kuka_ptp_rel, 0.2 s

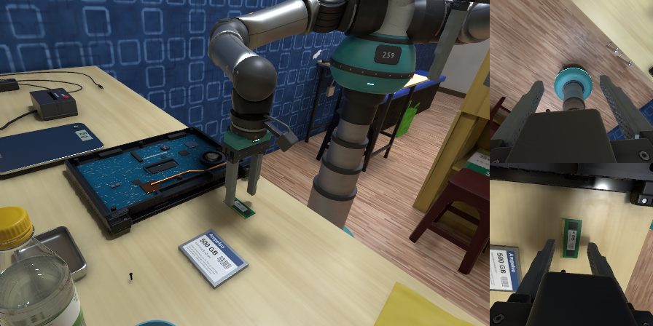R joints 61 57 -63 81 75 -89 155, 444 -345 36, 0 0 -100, -70 71 0, 46. L joints 103 8 -73 69 96 -112 65, 434 -22 303, 0 0 -100, 0 -100 0, 80. Torso joints 280. Camera 923 -352 398, -85 1 -52, -5 99 10

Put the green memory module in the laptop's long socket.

R: PTP_REL {A1 -0.03, A2 0.05, A3 0.02, A4 0.05, A5 0.01, A6 0.01, A7 0.00}
